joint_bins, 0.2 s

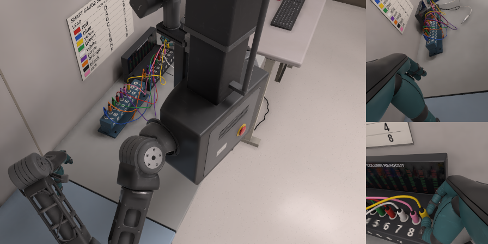R joints 55 50 -44 38 112 -79 -28, 604 -466 87, -26 61 -75, 95 28 -9, 2, tips 18 34 107, 18 57 108, 6 45 63, -10 43 56. L joints -34 42 65 140 101 -101 -33, 254 396 228, 0 0 -100, -64 77 0, 96, tips 15 12 123, 21 -106 124, 4 -106 125, -13 -107 122. Torso joints 381. Base. Camera -370 589 1148, 41 -51 -76, -75 -66 3

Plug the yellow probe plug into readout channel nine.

115 141 134 141 134 130 131 0 128 128 128 128 128 128 128 128 128 128 128 128 128 128 128 128 128 128 128 255 128 128 128 128 128 128 128 128 128 128 128 128 128 129 128 134
